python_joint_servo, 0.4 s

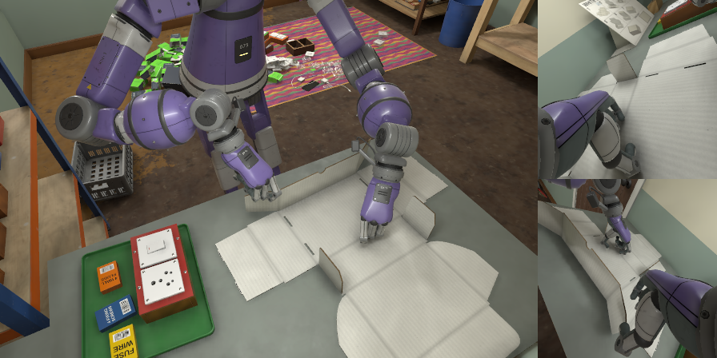R joints 31 52 -33 132 37 -79 33, 373 -174 82, -10 -3 -99, 94 33 -10, 30, tips 16 16 107, 16 78 107, 6 44 74, -10 40 66. L joints 57 14 -43 69 49 -58 -24, 554 15 -1, 1 0 -100, -61 79 0, 29, tips 16 -16 107, 16 -77 107, 6 -44 74, -10 -41 66. Torso joints 500. Base. Camera 820 -409 677, -58 35 -74, 54 84 -3
right.servo_j([0.546, 0.907, -0.573, 2.301, 0.644, -1.370, 0.581])
right.gripper.move(0.030)
right.move_thumb(0.016, 0.016, 0.107)
right.move_index(0.016, 0.078, 0.107)
right.move_middle(0.006, 0.044, 0.074)
right.move_ring(-0.010, 0.040, 0.066)
left.servo_j([0.988, 0.240, -0.759, 1.202, 0.854, -1.020, -0.412])
left.gripper.move(0.029)
left.move_thumb(0.016, -0.016, 0.107)
left.move_index(0.016, -0.077, 0.107)
left.move_middle(0.006, -0.044, 0.074)
left.move_ring(-0.010, -0.041, 0.066)
torso.move(0.500)
base.move(0.000, 0.000, 0.000)

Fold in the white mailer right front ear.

right.servo_j([0.435, 0.873, -0.595, 2.209, 0.463, -1.121, 0.562])
right.move_thumb(0.016, 0.017, 0.107)
right.move_middle(0.006, 0.043, 0.074)
left.servo_j([0.980, 0.231, -0.759, 1.160, 0.867, -0.989, -0.445])
left.gripper.move(0.032)
left.move_thumb(0.014, -0.015, 0.108)
left.move_index(0.015, -0.079, 0.108)
left.move_middle(0.006, -0.044, 0.075)
torso.move(0.499)
